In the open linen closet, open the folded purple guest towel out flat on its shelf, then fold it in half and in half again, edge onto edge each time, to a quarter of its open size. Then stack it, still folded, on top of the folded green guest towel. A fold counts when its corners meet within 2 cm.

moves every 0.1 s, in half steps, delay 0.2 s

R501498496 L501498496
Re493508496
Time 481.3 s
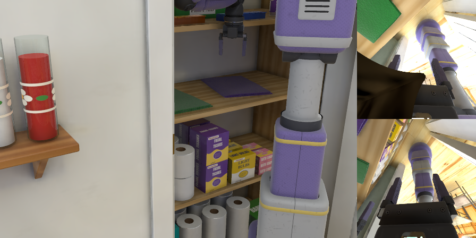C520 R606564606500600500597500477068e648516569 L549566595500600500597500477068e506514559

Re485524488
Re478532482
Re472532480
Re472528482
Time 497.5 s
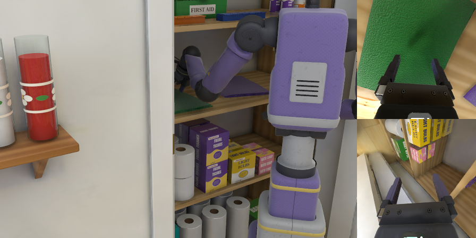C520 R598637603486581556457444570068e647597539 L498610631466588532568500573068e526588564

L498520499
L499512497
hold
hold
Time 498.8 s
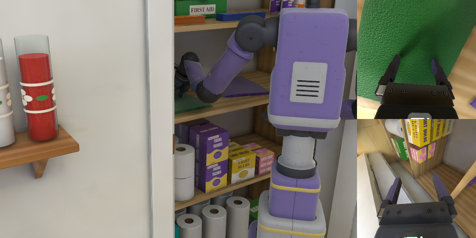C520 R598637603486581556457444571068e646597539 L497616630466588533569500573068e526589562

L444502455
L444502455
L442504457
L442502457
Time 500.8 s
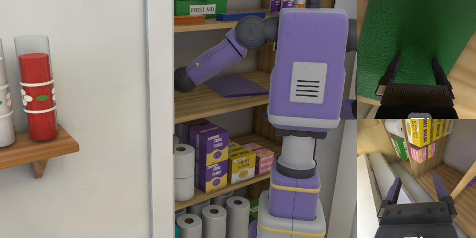C520 R598637603486581556457444570068e647597539 L443616593466588533569499573068e506575547

L509472494
L519462503499502502500
L538460518501504503500
L574464545503512502500
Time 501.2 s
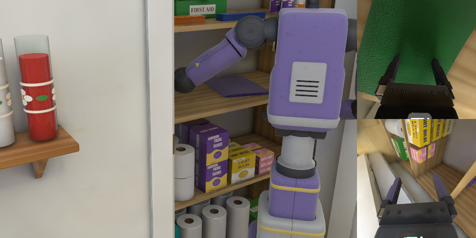C520 R598637603486581556457444570068e647597539 L443614592466588532569500573068e507575546

L606472568503520502500
L616484575503522502500
L612494573504524501500
L608498572504526501500
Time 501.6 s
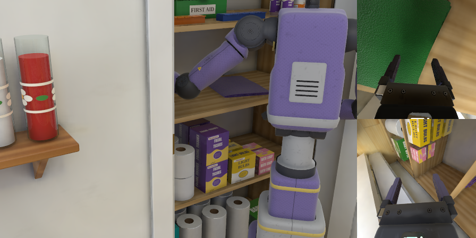C520 R598637603486581556457444571068e647597539 L459606602467587536574501567068e510580544

L608498572503526499500
L608498572503526499500
L608498572503528499500
L608498572503528499500
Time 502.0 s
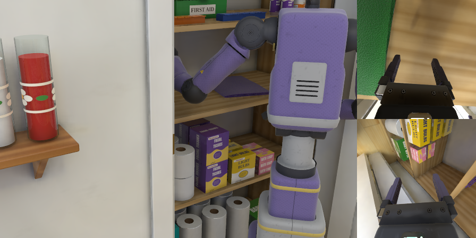C520 R598637603486581556457444570068e647597539 L480605616471586542584501554068e515584549

L608496572503526499500
L608496572503526499500
L606498571504526498500
L606500571504526498500
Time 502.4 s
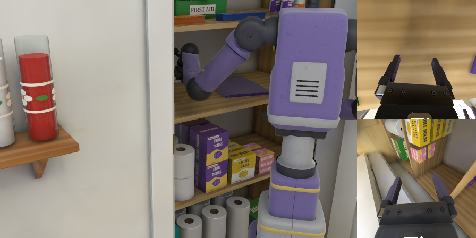C520 R598637603486581556457444570068e647597539 L506605635481585549594501535068e519585559

L606502571503524499500
L605504573504522501500
L605508573506522499500
L606510571506524499500
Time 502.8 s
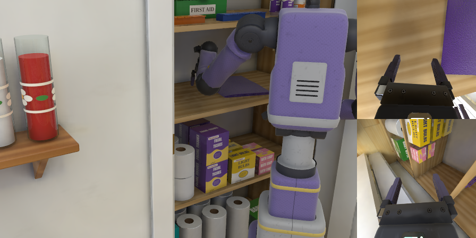C520 R598637603486581556457444570068e647597539 L529606651491585552599500517068e529584573

L603512569507522500500
L586510558507518500500
L566506542504514501500
L536502522
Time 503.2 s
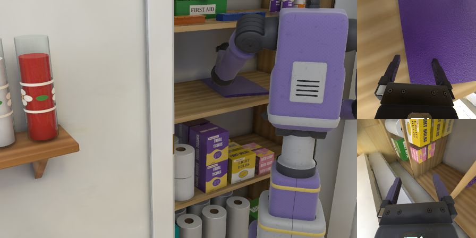C520 R598637603486581556457444570068e647597539 L552609668500583556600500501068e543580586

L514498504
hold
hold
hold
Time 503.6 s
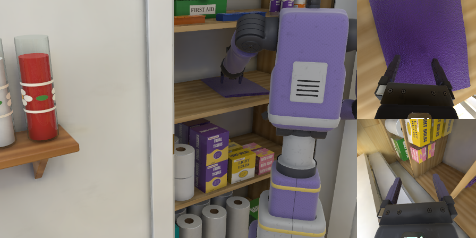C520 R598637603486581556457444570068e646597538 L561611674503582557600500495068e550575591

hold
L501508498
L501520498
L503522499
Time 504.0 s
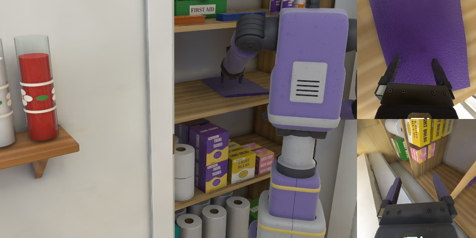C520 R598637603486581556457444570068e646597538 L561611674503582557600500495068e550575591

L503520499
L501510498
L499502494
L494502484500498500500
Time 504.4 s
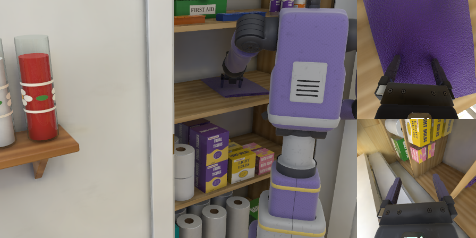C520 R598637603486581556457444570068e646597538 L562616675503582557600500495068e551574592

L485502468500494500500
L475502454497492501500
L472502445497490501500
L470502444497488501500
